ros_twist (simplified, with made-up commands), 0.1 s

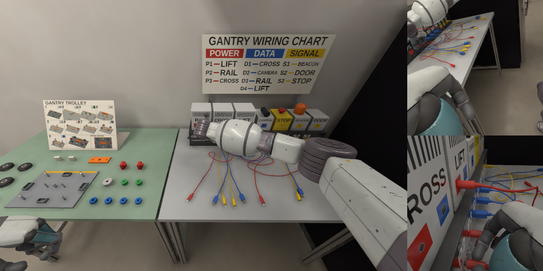R 871 -129 46, 52 -5 -85, -13 -99 -2, 0, tips 21 43 133, 28 69 136, 9 56 78. L 296 413 143, -22 -13 -97, -50 86 0, 11, tips 24 -36 133, 26 -81 135, 8 -54 93. Base. Head 0 37. Camera 203 0 605, 80 0 -60, 0 -100 0

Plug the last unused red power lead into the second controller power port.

right_twist: {linear: {x: 0.026, y: 0.005, z: 0.003}, angular: {x: 0.00, y: 0.00, z: 0.00}}
right_gripper: {position: 0.000}
right_thumb: {thumb_x: 0.002, thumb_y: -0.011, thumb_z: 0.000}
right_index: {index_x: 0.007, index_y: 0.010, index_z: 0.000}
right_middle: {middle_x: 0.000, middle_y: 0.000, middle_z: 0.000}
left_twist: {linear: {x: 0.000, y: 0.000, z: 0.000}, angular: {x: 0.00, y: 0.00, z: 0.00}}
left_gripper: {position: 0.011}
left_thumb: {thumb_x: 0.000, thumb_y: 0.000, thumb_z: 0.000}
left_index: {index_x: 0.000, index_y: 0.000, index_z: 0.000}
left_middle: {middle_x: 0.000, middle_y: 0.000, middle_z: 0.000}
cmd_vel: {linear: {x: 0.000, y: 0.000}, angular: {z: 0.00}}
head: {pan: 0.00, tilt: 0.00}
